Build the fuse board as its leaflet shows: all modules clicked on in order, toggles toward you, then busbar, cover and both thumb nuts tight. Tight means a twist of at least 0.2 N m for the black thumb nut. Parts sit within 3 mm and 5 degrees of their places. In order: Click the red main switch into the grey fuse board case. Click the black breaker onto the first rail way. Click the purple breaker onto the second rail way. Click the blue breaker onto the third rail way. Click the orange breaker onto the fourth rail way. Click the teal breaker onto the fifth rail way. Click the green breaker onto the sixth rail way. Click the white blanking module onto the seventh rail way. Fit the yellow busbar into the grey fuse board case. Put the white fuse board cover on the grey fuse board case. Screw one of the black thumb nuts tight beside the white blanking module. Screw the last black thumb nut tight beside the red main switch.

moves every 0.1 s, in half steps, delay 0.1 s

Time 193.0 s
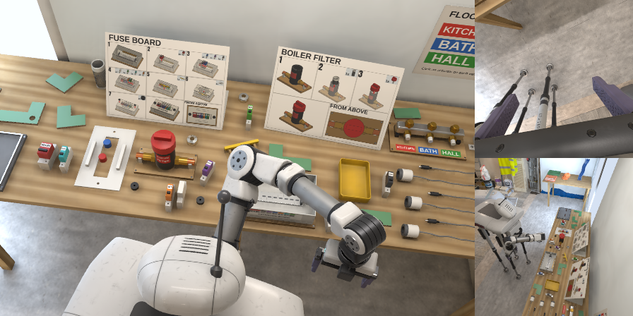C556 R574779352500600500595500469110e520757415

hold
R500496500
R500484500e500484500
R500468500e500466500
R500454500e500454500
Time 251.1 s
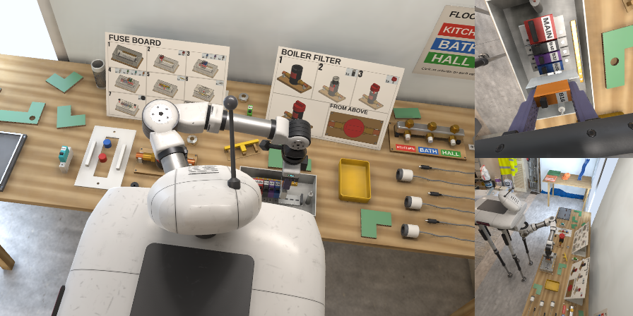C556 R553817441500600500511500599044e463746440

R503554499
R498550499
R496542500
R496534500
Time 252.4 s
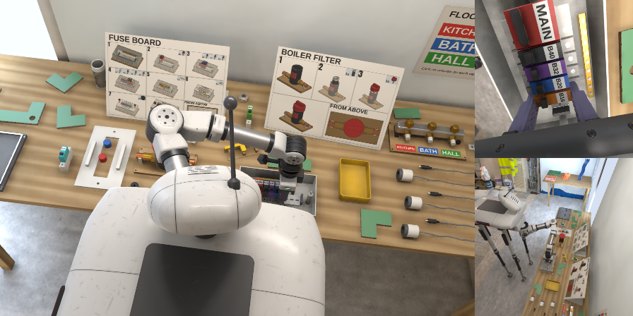C556 R553833441500600500511500599044e465754442

hold
R501500498500500500518
hold
hold
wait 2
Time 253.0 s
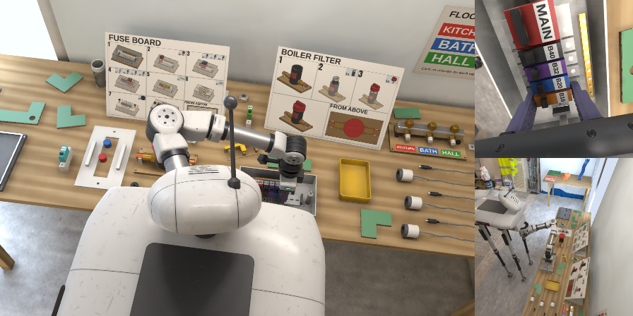C556 R553833440500600500511500599056e465754442

hold
R499486502
R499464502
R498436499
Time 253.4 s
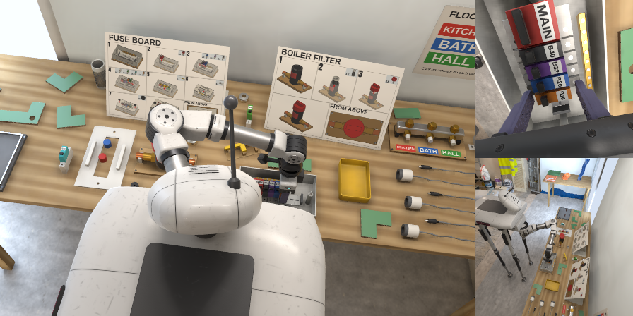C556 R553831441500600500511500599062e465754442

R499410497
R494394499
R484390506
R459406512499500502506
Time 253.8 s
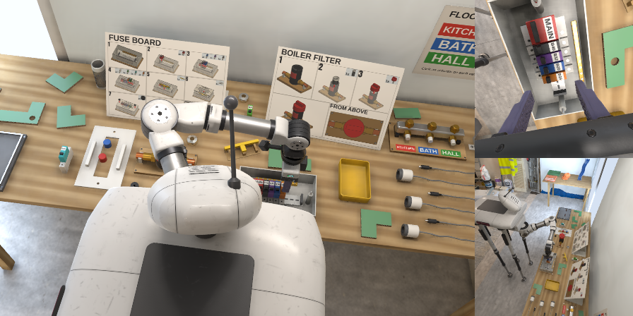C556 R552812440500600500511500599062e463745439

R429434516
R404464518
R391488519
R386498519
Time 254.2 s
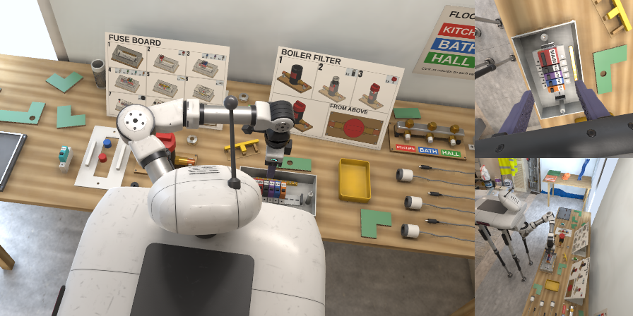C556 R537800444500600500511500599064e450740431

R384502518500498500500
R384500518
R386500519
R389500523
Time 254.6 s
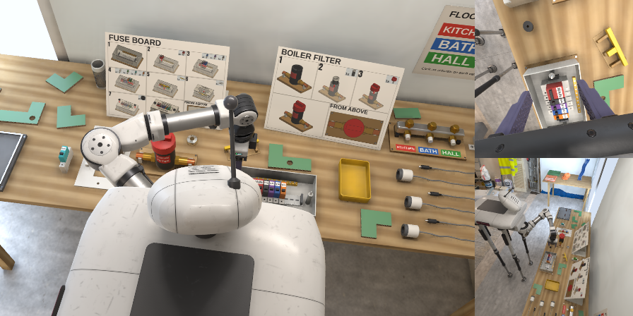C556 R513800448500600500510500599068e431744415

R390502525
R391502523
R390502521
R391500519
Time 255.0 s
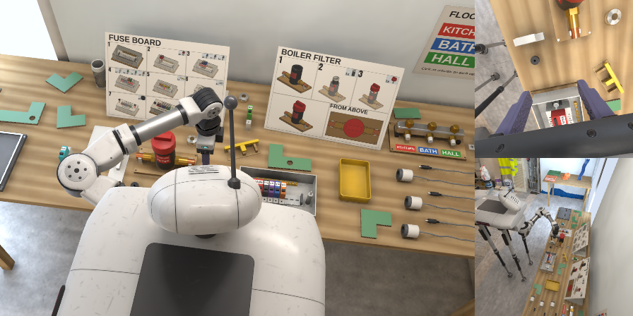C556 R490800453500600500510500599068e419749400

R389498518499498502500
R389498518
R387498517
R389498518
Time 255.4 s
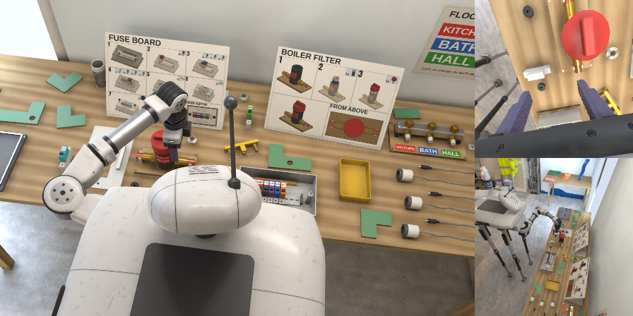C556 R467800456500600500510500600068e413753387

R387498522
R387498522
R387500522
R387500522
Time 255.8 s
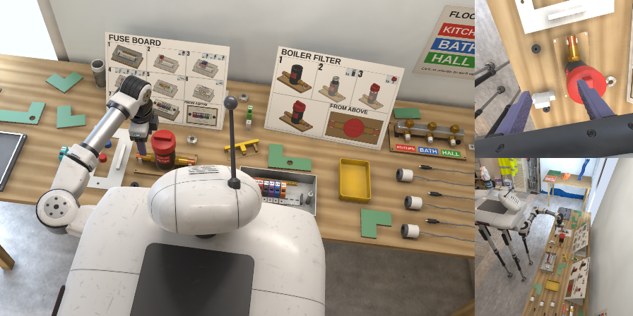C556 R444800461500600500510500600068e410755379

R389498523
R387498522501498503500
R386498519
R385500521
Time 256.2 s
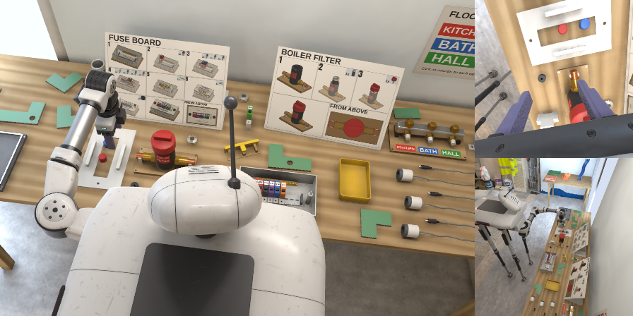C556 R420799465500600500509500600068e410756377

R387502522
R389504523
R387502522
R389510523500498500500
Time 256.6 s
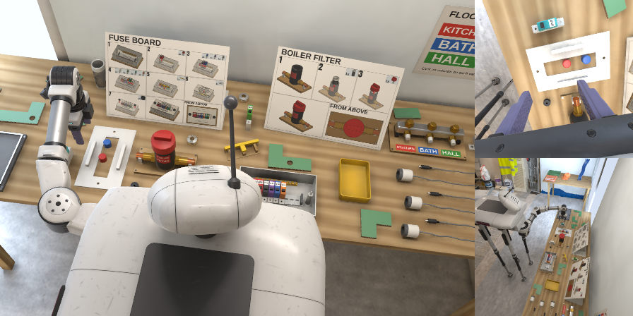C556 R396800469500600500509500600068e411757381

R392522522
R417550518
R456580511
R484588506
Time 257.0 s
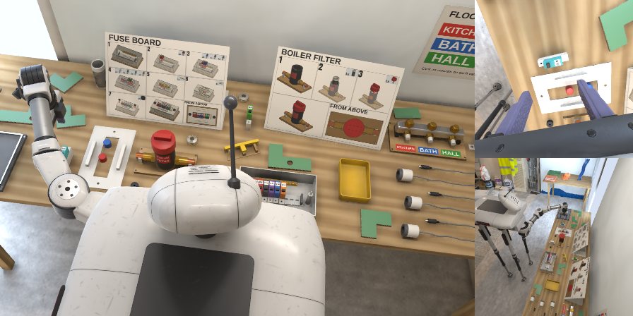C556 R377807473501600499508501600068e413759391

R498572504
R501548503
R502534501
R500522500
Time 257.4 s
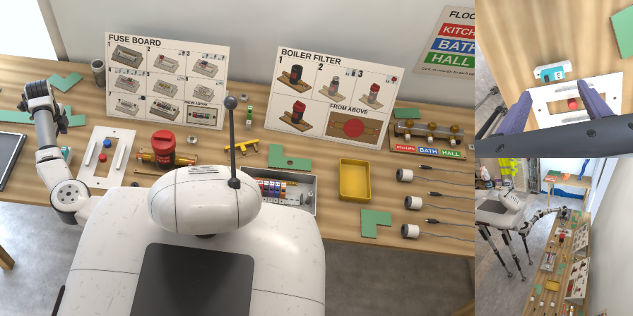C556 R376821473500600499508501600068e413766391

hold
hold
hold
R499520502502500501500
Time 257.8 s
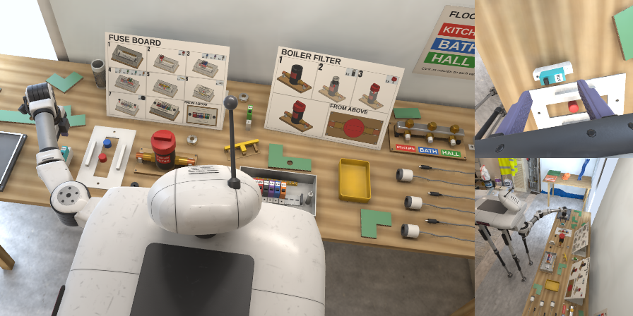C556 R376823473500600500508500600068e413767391

R497540501
R496552500
R497550501
R500546500
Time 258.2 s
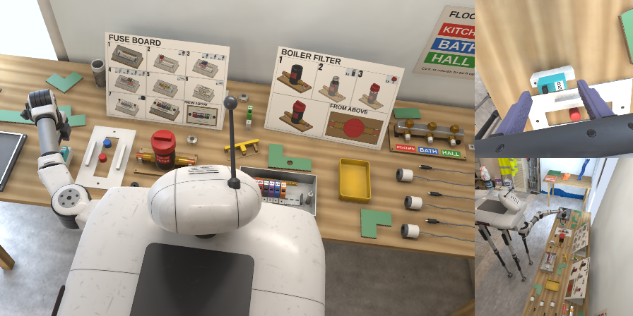C556 R375831473500600500508500600068e413771391

R501536498500500500460
R499524497500500500460
R498510499500500500460
hold
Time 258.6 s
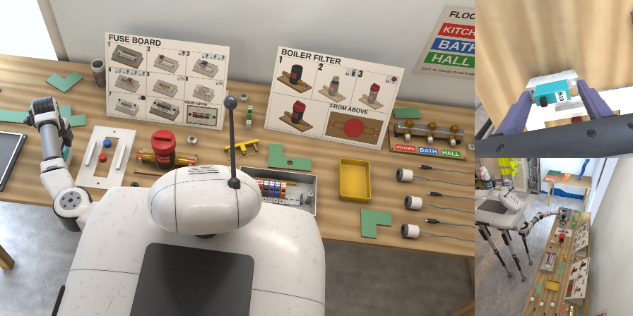C556 R375837473500600500508500600068e413775391

R500500500500500500460
R500500500500500500460
R500500500500500500490
R500500500500500500490
R500500500500500500490
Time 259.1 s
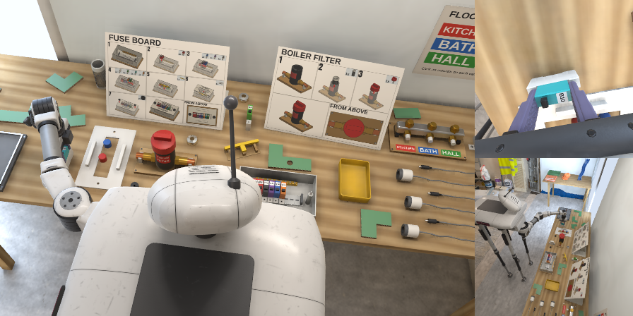C556 R375837473500600500508500600044e413775391

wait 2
R500480500
R501454498
R501420498
R501402498e499458497
R506392496e500454496
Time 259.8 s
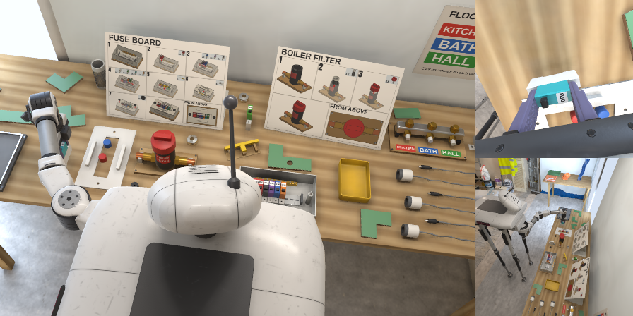C556 R375829473500600500508500600044e412770390

R519398491
R552422482500502500500
R583454471
R601480464
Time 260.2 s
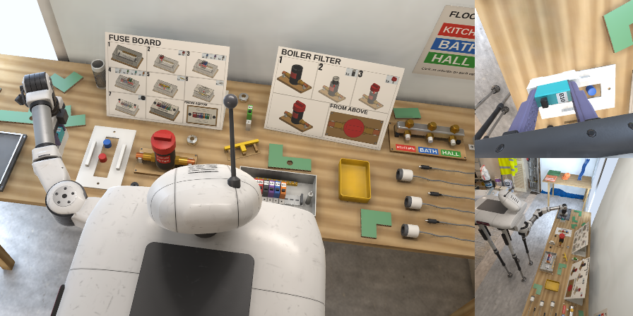C556 R380809471499600501508500600044e412761386

R606494464
R606500464
R606502464
R606502464
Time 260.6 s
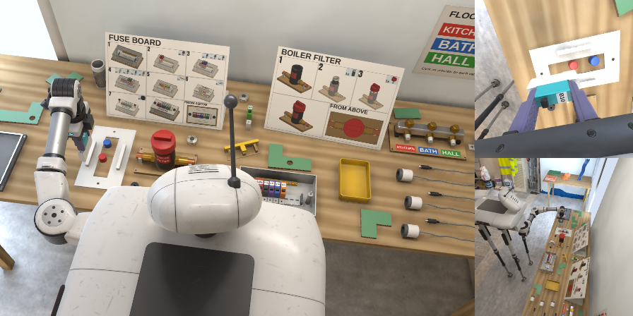C556 R401806464499600501509500600044e409761374

R607504462
R607502462
R607502462
R609500463
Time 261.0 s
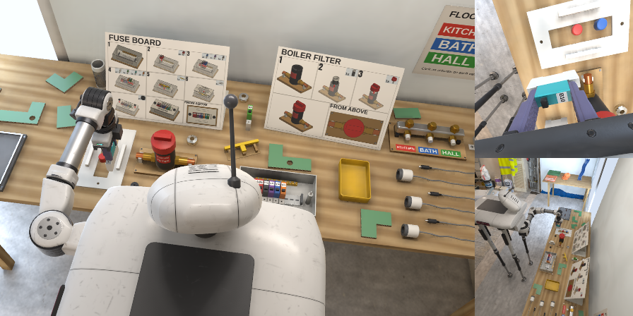C556 R423806456499600501509499600044e408761367

R608500465499502497500
R609500468
R612500471
R612500476
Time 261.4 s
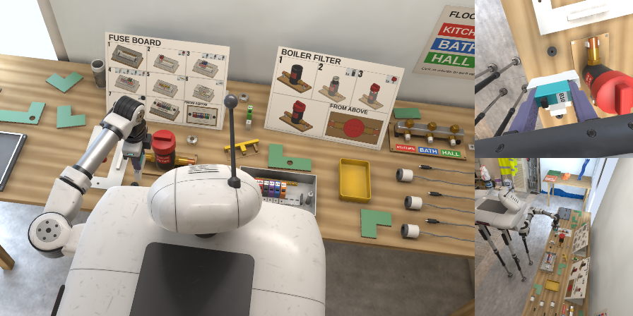C556 R445806448499600500510500600044e408760366

R613500478
R613500483
R612498485500502500500
R611500488
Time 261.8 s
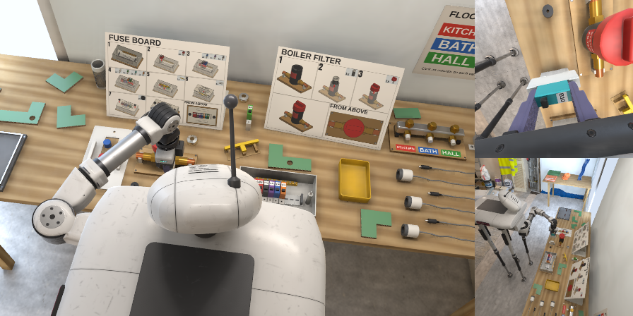C556 R468806443500600500510500600044e409757375

R612500491
R613500493
R611500497
R611500497
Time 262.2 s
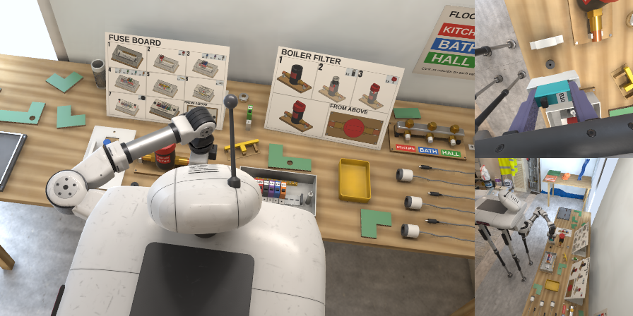C556 R491806441499600500510500599044e415752393

R608500498
R611498497
R611498497
R611498497
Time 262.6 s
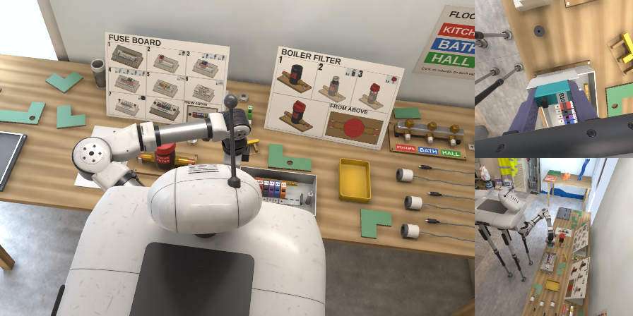C556 R514806441499600500510500599044e428747413

R608498498
R609498496501502498500
R609498496
R608500498
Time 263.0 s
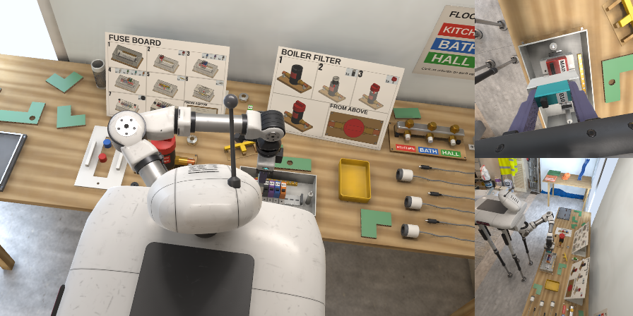C556 R537806440499600500511500599044e447743430

R603504500
R574518502
R540534503
R513536501
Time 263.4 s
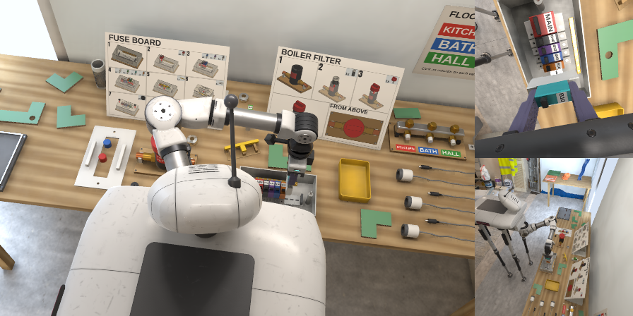C556 R557808440499600500511500599044e467742440

R501528498
R498514499
hold
hold
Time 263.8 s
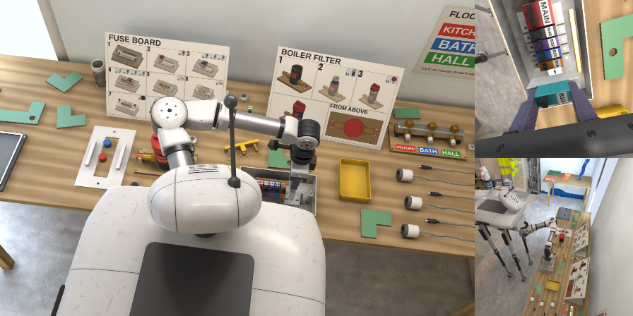C556 R559814440500600501511499599044e469745442

R500500500
hold
R497510501
R492526503498500499500
R490542502e492530503
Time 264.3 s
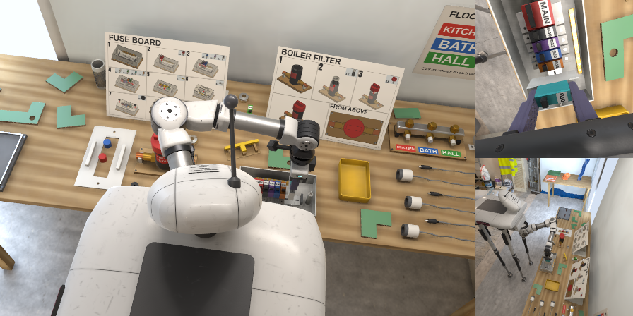C556 R558815440500600500511500599044e469745442

R495554502
R498556499
R497550501
R497542501
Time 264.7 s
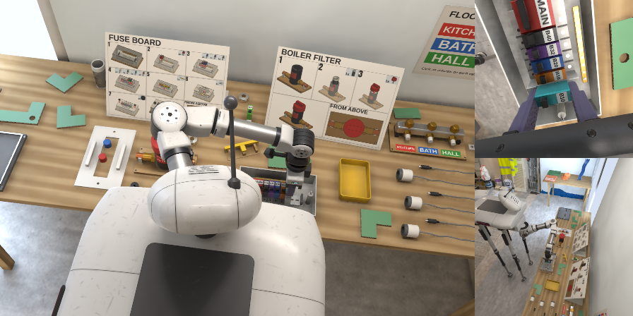C556 R557826440500600500511500599044e468751443

R497534501
R497528501
R497524501
R497524501
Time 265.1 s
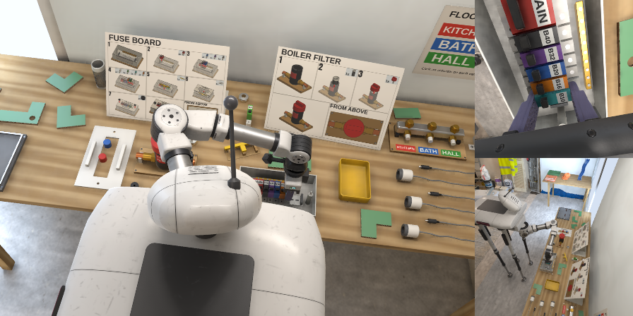C556 R557832440501600500511500599044e468755444

R499520502
R497516501
R497506501
R497502501
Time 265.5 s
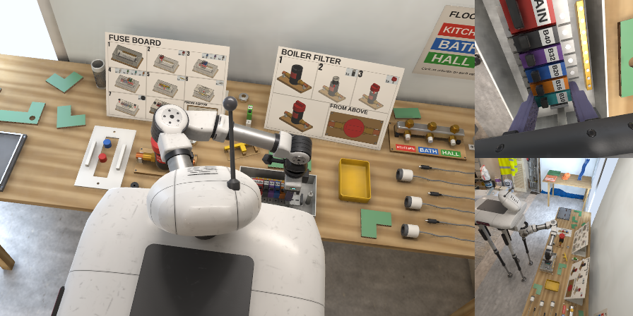C556 R557833440500600500511500599044e468755444

hold
hold
R497502501499502502518
hold
hold
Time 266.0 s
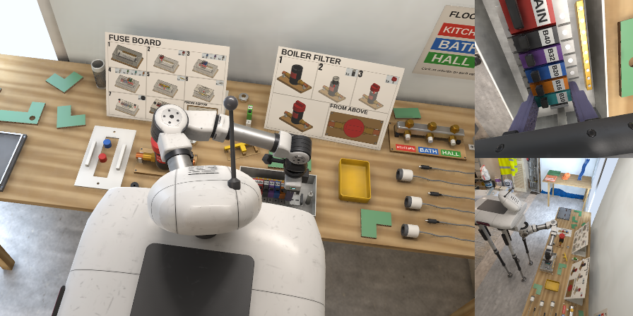C556 R557833440501600500511500599044e468755444

hold
hold
hold
R501488498
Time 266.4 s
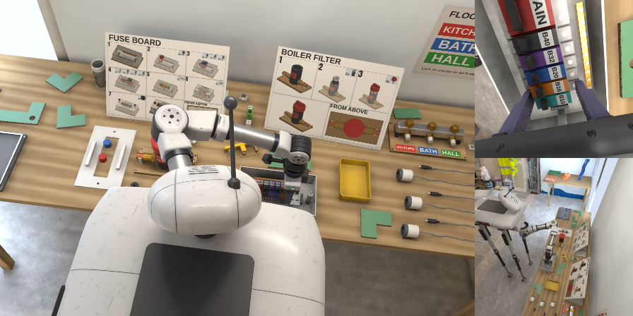C556 R557833441500600499512501599062e468755444

R502466501
R499440508
R492420523
R481426546500498500506
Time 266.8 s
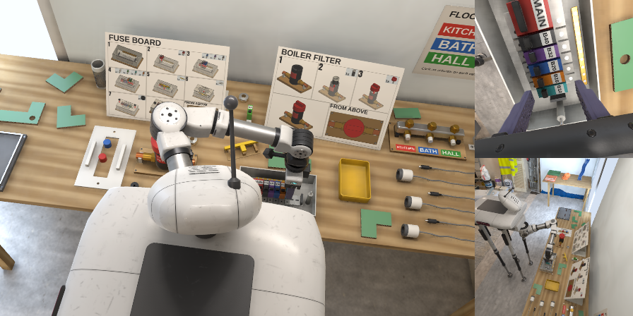C556 R557824442500600500512500599062e468752443

R473452575
R466478596
R464494604
R465500607
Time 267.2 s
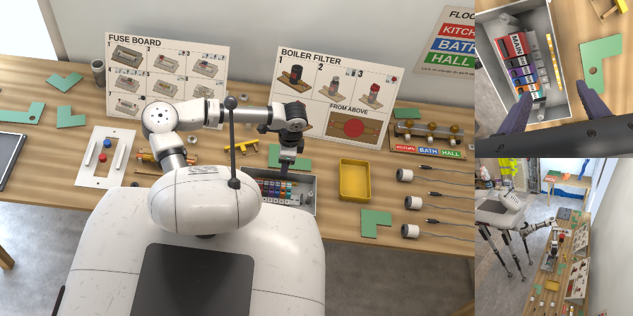C556 R551815458500600499511501599068e463748440

R465502607502500501500
R466502605
R465500603
R466500601
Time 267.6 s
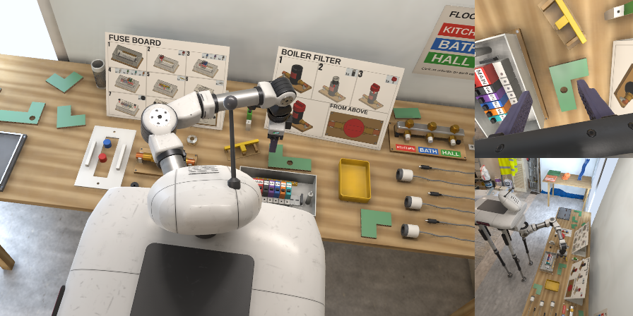C556 R544815480500600499511501599068e462751441

R465500603
R465500603
R464500604
R464502604502498501500
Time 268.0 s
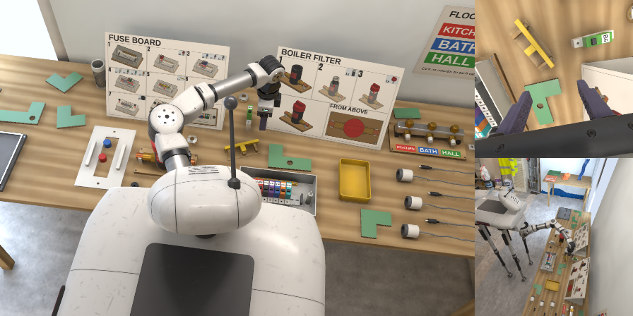C556 R536815501500600499511501599068e466754443

R467500603
R473508589
R483526562
R489538534
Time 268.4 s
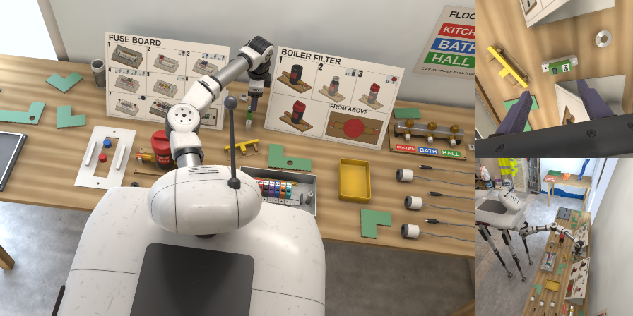C556 R530816520500600499510501599068e476757447

R496536514
R498524504
hold
hold
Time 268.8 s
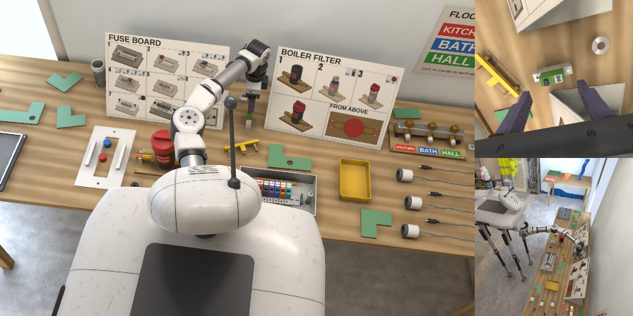C556 R529823523500600500510500599068e479761448

hold
R501520498
R500540496
R500554496
